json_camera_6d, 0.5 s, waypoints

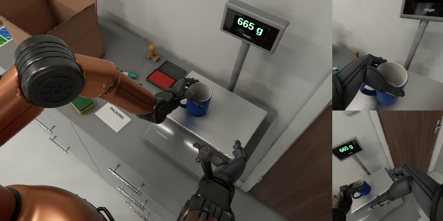R 115 79 583, -23 -46 86, 96 2 27, 81, tips 13 -10 103, 18 89 104, 3 90 105, -11 90 102. L 106 -57 840, 81 22 54, 13 83 -54, 73, tips 13 8 103, 19 -78 107, 4 -77 106, -10 -76 102. Camera 1705, 1 -55 -83
{"right": {"position": [0.115, 0.079, 0.583], "rotation": [0.141, -0.888, -0.437, 0.962, 0.018, 0.273], "gripper": 0.081, "thumb": [0.013, -0.010, 0.103], "index": [0.018, 0.089, 0.104], "middle": [0.003, 0.090, 0.105], "ring": [-0.011, 0.090, 0.102]}, "left": {"position": [0.106, -0.057, 0.840], "rotation": [0.572, -0.512, -0.642, 0.134, 0.829, -0.542], "gripper": 0.073, "thumb": [0.013, 0.008, 0.103], "index": [0.019, -0.078, 0.107], "middle": [0.004, -0.077, 0.106], "ring": [-0.010, -0.076, 0.102]}}

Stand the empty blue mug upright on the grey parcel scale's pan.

{"right": {"position": [0.116, 0.078, 0.583], "rotation": [0.141, -0.889, -0.437, 0.962, 0.018, 0.273], "gripper": 0.081, "thumb": [0.013, -0.010, 0.103], "index": [0.018, 0.089, 0.104], "middle": [0.003, 0.090, 0.105], "ring": [-0.011, 0.090, 0.102]}, "left": {"position": [0.106, -0.056, 0.842], "rotation": [0.575, -0.515, -0.635, 0.133, 0.825, -0.549], "gripper": 0.081, "thumb": [0.012, 0.018, 0.100], "index": [0.018, -0.091, 0.103], "middle": [0.004, -0.092, 0.103], "ring": [-0.010, -0.090, 0.100]}}
